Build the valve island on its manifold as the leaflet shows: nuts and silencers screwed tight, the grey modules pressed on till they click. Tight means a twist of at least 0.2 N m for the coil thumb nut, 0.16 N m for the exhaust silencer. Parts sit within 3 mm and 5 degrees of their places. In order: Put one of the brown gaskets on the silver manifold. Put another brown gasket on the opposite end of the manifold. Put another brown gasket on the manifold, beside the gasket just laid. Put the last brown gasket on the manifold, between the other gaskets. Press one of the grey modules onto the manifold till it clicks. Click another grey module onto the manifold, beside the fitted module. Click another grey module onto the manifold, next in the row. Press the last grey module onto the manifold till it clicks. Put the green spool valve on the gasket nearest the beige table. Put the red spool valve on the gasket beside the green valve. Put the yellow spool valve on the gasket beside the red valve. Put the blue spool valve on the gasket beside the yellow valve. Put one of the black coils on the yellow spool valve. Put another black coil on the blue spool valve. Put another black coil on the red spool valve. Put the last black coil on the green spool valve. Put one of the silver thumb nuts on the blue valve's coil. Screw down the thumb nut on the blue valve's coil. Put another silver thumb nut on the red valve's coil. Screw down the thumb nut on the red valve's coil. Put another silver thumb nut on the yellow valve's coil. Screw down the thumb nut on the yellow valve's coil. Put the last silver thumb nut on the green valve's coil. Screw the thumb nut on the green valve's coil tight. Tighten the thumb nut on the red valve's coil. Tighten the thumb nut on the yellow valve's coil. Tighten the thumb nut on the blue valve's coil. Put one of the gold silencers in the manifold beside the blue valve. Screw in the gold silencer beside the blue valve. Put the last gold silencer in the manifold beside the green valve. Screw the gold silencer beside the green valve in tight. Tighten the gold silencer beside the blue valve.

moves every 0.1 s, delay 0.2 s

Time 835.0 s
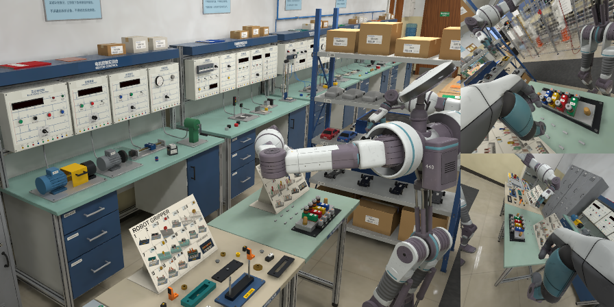C520 R713695881500600500407500463022t524529633i525588635m509554592e824644826 L575718793500600500406500467035t522470653i534414655m509414654e540664680

L454467478500485500500e501486468
L458470480499486500500e502488473
L464475483499488501500e503490478
L470479486500490501500e503492482
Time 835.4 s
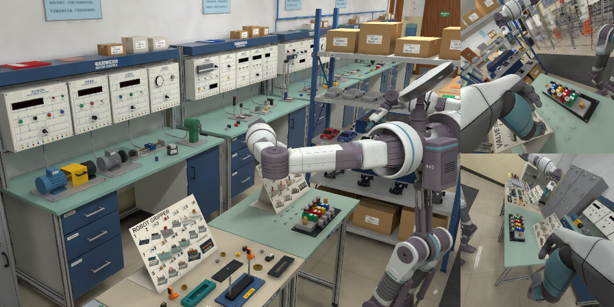C520 R713695881500600500407500463022t524529633i525588635m509554592e824644826 L555704783501600500416501446035t522470653i534414655m509414654e540657663

L478484489500493500500
L485490492499495500500
L492495497
hold
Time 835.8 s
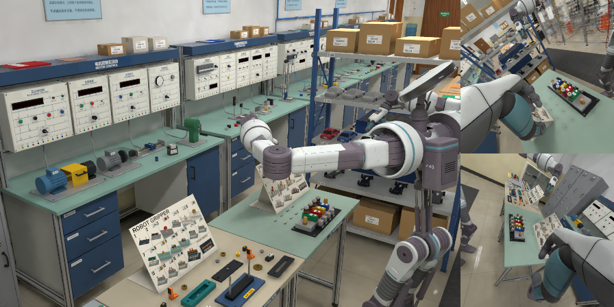C520 R713696881500600500407500463022t524529633i525588635m509554592e824643826 L544696777501600500424501435035t522470653i534414655m509414654e541654655

L500500500
hold
hold
hold
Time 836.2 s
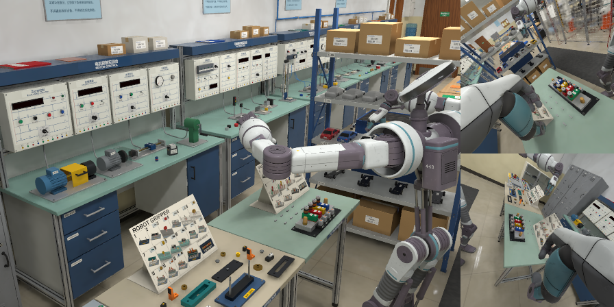C520 R713696881500600500407500463022t524529633i525588635m509554592e824643826 L543695777500600499425500434035t522470653i534414655m509414654e541653655

hold
hold
hold
hold
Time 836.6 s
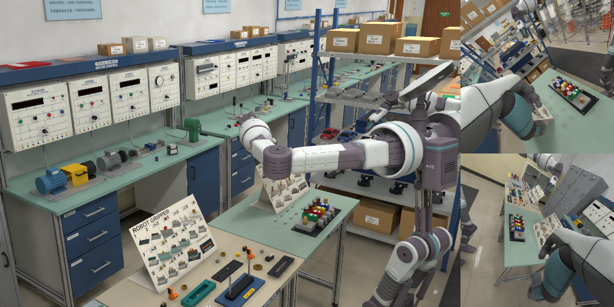C520 R713695881500600500407500463022t524529633i525588635m509554592e824643826 L543695777500600500424500434035t522470653i534414655m509414654e541653655

hold
hold
hold
hold
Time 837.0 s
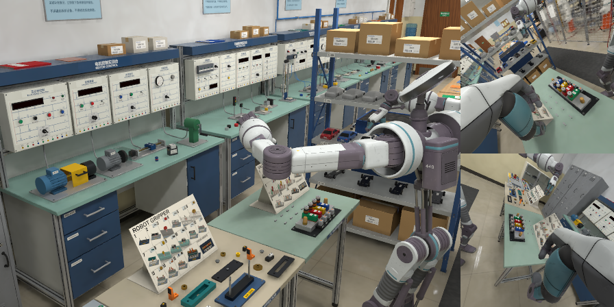C520 R713695881500600500407500463022t524529633i525588635m509554592e824643826 L543695777500600499424500434035t522470653i534414655m509414654e541653655

done
